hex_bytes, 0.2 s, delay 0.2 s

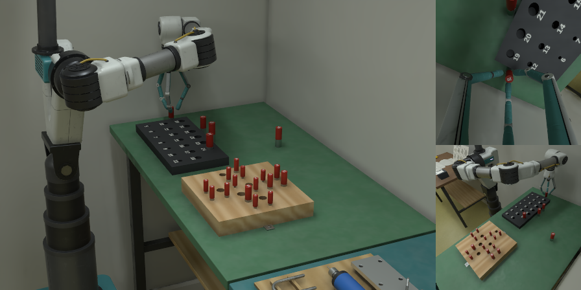R -166 894 2373, 0 100 0, -93 0 -36, 28, tips 0 -20 200, 17 10 200, -18 10 199. Base. Camera 1819, 0 40 92, 100 0 0

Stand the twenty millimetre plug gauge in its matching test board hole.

8027FE80C800800800DFF80083D7FF7C07DB7FF8357E7801800800800
